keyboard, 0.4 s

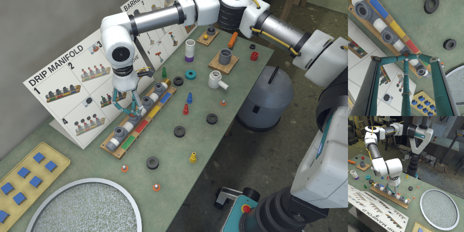R -145 735 534, 0 100 0, -25 0 -97, 7, tips 0 -8 199, 10 6 199, -9 6 199. Base. Camera 827, 1 82 57, 100 -1 0

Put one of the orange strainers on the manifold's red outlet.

> f4 w1 q7 x7
